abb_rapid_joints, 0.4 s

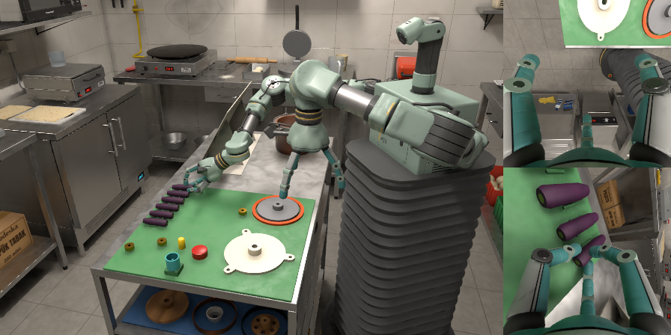R joints 95 33 -127 83 -163 60 -30, 726 -304 32, 75 -25 -61, 2 -92 39, 18, tips 0 -19 146, 10 6 143, -16 12 145. L joints 120 41 -96 91 -113 129 -84, 491 237 303, 0 0 -100, 0 -100 0, 142, tips 0 82 147, 71 -41 147, -71 -41 147. Torso joints 376. Base. Camera 823 1020 779, -22 -86 -46, -96 26 -3
T_ROB_R: MoveAbsJ [94.8,32.7,-127.2,83.2,-162.8,60.3,-29.5], vmax, fine, tool0;
T_ROB_R: g_MoveTo 18.1;
T_ROB_R: Set_thumb [0.0,-18.8,145.8];
T_ROB_R: Set_index [10.3,6.4,143.2];
T_ROB_R: Set_middle [-16.5,11.7,145.4];
T_ROB_L: MoveAbsJ [120.2,40.6,-95.8,91.2,-113.4,129.3,-84.5], vmax, fine, tool0;
T_ROB_L: g_MoveTo 142.1;
T_ROB_L: Set_thumb [0.0,82.0,146.6];
T_ROB_L: Set_index [71.1,-41.1,146.5];
T_ROB_L: Set_middle [-71.1,-41.1,146.5];
Set_torso [376.0];
Set_base [0.0,0.0,0.0];

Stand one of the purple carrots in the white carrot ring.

T_ROB_R: MoveAbsJ [95.7,32.8,-127.3,83.7,-161.8,60.4,-30.3], vmax, fine, tool0;
T_ROB_R: g_MoveTo 3.3;
T_ROB_R: Set_thumb [0.0,-6.0,139.9];
T_ROB_R: Set_index [1.3,1.4,138.1];
T_ROB_R: Set_middle [-1.8,-2.5,136.6];
T_ROB_L: MoveAbsJ [120.2,40.6,-95.9,91.2,-113.4,129.3,-84.5], vmax, fine, tool0;
